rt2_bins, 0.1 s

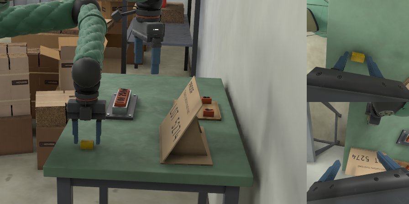R 622 -401 279, 0 0 -100, 0 100 0, 110. L 486 -287 26, 0 0 -100, 92 -38 0, 55. Camera 98 -1664 625, 38 87 -32, 92 -39 4

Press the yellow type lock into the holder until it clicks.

0 128 128 128 128 128 128 0 128 128 128 128 128 128 128
